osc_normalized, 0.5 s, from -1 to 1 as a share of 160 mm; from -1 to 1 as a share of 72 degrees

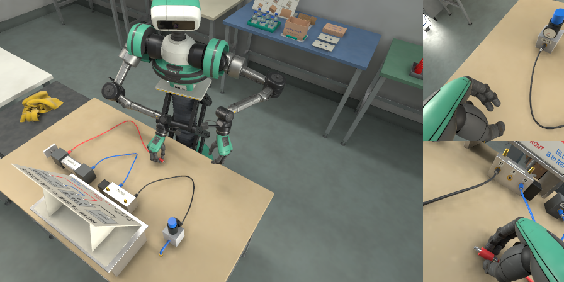R 392 28 15, 4 12 -99, 95 -32 0, 15, tips 15 32 125, 24 61 126, 6 62 125, -10 40 66, -22 39 60. L 430 329 206, -3 -43 -90, -63 -70 35, 25, tips 15 -27 125, 24 -67 126, 6 -67 126, -10 -40 66, -21 -40 59. Base. Camera 1186 529 1184, -64 -18 -74, -32 95 4

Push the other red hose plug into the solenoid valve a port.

[0.000, 0.000, 0.000, 0.000, 0.000, 0.000, 1.00, 0.002, 0.023, -0.008, -0.001, -0.021, -0.004, 0.000, -0.023, 0.001, 0.000, 0.000, 0.000, 0.000, 0.000, 0.000, 0.000, 0.000, 0.000, 0.000, 0.000, 0.000, 0.49, 0.000, 0.000, 0.000, 0.000, 0.000, 0.000, 0.000, 0.000, 0.000, 0.000, 0.000, 0.000, 0.000, 0.000, 0.000, 0.000, 0.000, 0.000]
